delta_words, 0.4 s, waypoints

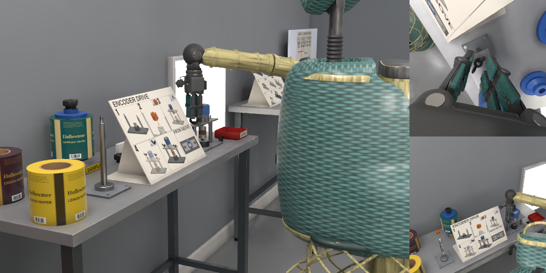R -43 364 2158, 0 100 -1, -41 1 91, 25. Camera 519, 0 21 98, 100 0 0

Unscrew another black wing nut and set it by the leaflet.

R down 10 away 1 tipaway 0 close 25
